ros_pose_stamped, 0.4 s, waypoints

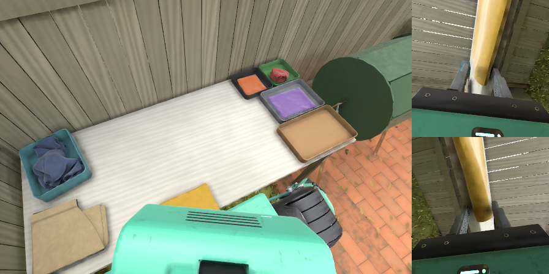R 258 -168 12, 99 7 -10, 10 0 99, 43. L 264 120 13, 99 -7 -10, -10 0 -99, 44. Base. Camera 79 4 1067, 47 -25 -85, -44 -90 2
right_pose: {position: {x: 0.2582, y: -0.1683, z: 0.0117}, orientation: {x: 0.508, y: 0.541, z: 0.490, w: 0.457}}
right_gripper: {position: 0.0435}
left_pose: {position: {x: 0.2636, y: 0.1199, z: 0.0127}, orientation: {x: -0.507, y: 0.542, z: -0.491, w: 0.456}}
left_gripper: {position: 0.0445}
base: {forward: 0.0000, left: 0.0000, turn_left: 0.000}

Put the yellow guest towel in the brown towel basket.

right_pose: {position: {x: 0.2632, y: -0.1692, z: 0.0136}, orientation: {x: 0.506, y: 0.538, z: 0.494, w: 0.459}}
right_gripper: {position: 0.0204}
left_pose: {position: {x: 0.2676, y: 0.1207, z: 0.0140}, orientation: {x: -0.505, y: 0.537, z: -0.497, w: 0.458}}
left_gripper: {position: 0.0204}
base: {forward: 0.0000, left: 0.0001, turn_left: 0.000}
